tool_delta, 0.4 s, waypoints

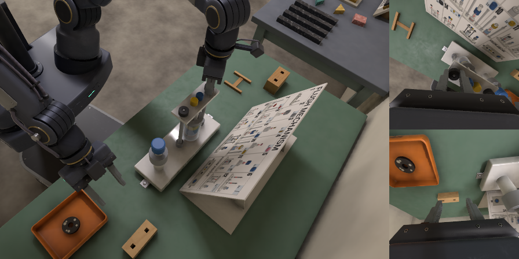R -138 644 193, 44 83 -35, 63 0 78, 55. L 101 533 458, 0 100 0, -19 0 -98, 24. Base. Camera 758, 9 86 51, 99 -11 0

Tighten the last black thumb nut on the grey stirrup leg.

R500500500 L499501501500500501511 B500500500
